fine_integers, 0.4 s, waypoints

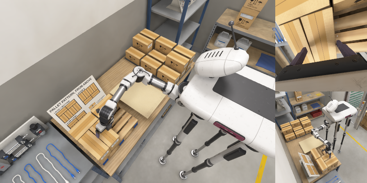R 552 499 1084, 10 22 -97, -1 -97 -22, 100. Base. Camera 157 653 2081, 34 -45 -83, -80 -61 0
55248,49882,108351,-29127,313,-1424,9986,0,0,0

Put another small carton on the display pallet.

62597,35939,111970,-29443,372,-2275,10686,1,-3,-1
